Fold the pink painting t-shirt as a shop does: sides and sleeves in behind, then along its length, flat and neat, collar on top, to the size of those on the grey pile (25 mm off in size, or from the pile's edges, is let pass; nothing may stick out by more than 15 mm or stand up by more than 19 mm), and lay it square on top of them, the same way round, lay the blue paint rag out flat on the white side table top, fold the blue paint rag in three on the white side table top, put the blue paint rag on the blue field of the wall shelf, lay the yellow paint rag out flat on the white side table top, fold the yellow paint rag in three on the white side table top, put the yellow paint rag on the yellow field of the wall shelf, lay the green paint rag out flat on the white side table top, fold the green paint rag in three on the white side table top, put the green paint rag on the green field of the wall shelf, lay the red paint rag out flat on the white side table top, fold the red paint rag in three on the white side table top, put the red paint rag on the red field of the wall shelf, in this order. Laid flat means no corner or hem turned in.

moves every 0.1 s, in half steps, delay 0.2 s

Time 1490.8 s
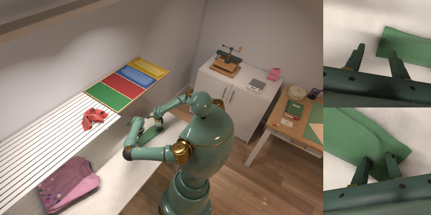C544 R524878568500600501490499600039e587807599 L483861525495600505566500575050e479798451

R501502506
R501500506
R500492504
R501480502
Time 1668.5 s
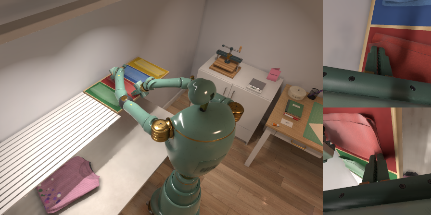C544 R472781568438573528560567457004e578738552 L431780617470567568558569458004e469747511

R538480549 L500498500500500500507
R545500561 L500482500
R543508561 L502464492
R527530535e524512520 L506444480500500500497
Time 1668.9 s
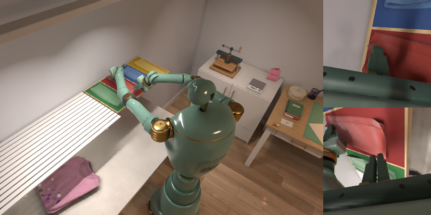C544 R477772575438573528560567457004e585735558 L430780619470567568558569457004e473746515

R511550510 L506440468501500502503
R502544499 L503460475
R500524500 L501486490
R501512502 L503498501499500498500
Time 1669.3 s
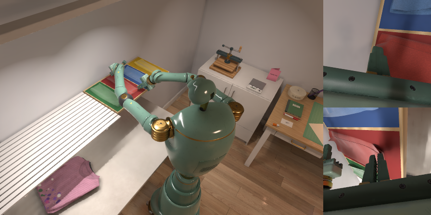C544 R482778582438574528560567457004e588737561 L431770616470567568558570458004e467743509

R501496502
R502462499
R502436499
R502452499
